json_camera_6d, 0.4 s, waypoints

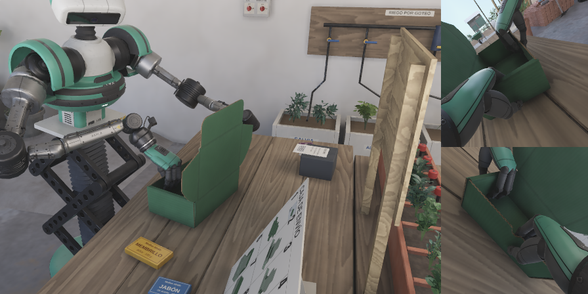R -154 115 1173, 1 92 40, 96 10 -25, 0, tips 16 40 124, 21 53 126, 4 49 125, -12 46 122, -28 48 110. L -16 101 1259, -24 92 30, 53 -14 84, 8, tips 17 -37 123, 20 -59 123, 4 -62 123, -12 -62 121, -27 -66 109. Base. Camera 1406, 0 -91 -41
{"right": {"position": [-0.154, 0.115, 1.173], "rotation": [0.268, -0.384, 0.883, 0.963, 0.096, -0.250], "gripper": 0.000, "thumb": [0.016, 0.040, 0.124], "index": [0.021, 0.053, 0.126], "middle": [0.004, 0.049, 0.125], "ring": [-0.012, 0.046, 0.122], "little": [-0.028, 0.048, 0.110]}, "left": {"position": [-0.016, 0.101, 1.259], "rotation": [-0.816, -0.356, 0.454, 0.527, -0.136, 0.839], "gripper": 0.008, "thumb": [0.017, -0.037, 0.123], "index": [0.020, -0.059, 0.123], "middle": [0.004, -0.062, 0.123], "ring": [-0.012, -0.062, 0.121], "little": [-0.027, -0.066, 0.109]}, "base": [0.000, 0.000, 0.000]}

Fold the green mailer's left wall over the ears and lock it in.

{"right": {"position": [-0.152, 0.118, 1.176], "rotation": [0.263, -0.390, 0.883, 0.965, 0.105, -0.241], "gripper": 0.000, "thumb": [0.018, 0.074, 0.106], "index": [0.019, 0.029, 0.114], "middle": [0.004, 0.044, 0.123], "ring": [-0.012, 0.045, 0.121], "little": [-0.028, 0.048, 0.110]}, "left": {"position": [-0.016, 0.114, 1.265], "rotation": [-0.819, -0.385, 0.426, 0.505, -0.131, 0.853], "gripper": 0.000, "thumb": [0.017, -0.050, 0.119], "index": [0.020, -0.059, 0.124], "middle": [0.004, -0.063, 0.124], "ring": [-0.012, -0.061, 0.121], "little": [-0.027, -0.064, 0.110]}, "base": [0.000, 0.000, 0.000]}
